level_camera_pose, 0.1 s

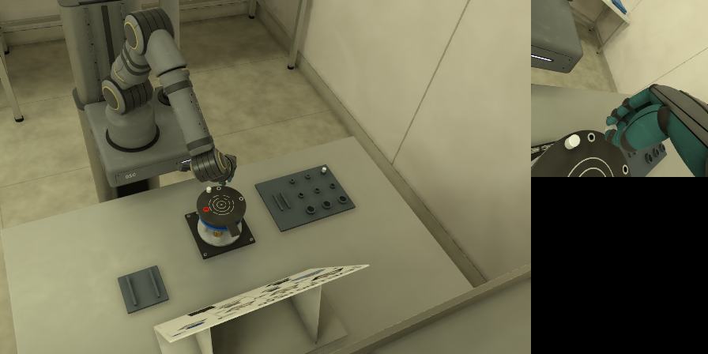R 6 946 811, 4 100 7, 42 -8 90, 4, tips 13 30 104, 20 46 105, 5 47 105. Base. Camera 1085, 9 75 66, 99 -12 0
R501736453504600507542492590004t500500500i500500500m500500500 B500500500

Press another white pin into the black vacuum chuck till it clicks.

R498737451503600507542492591000t502511496i498494498m500495498
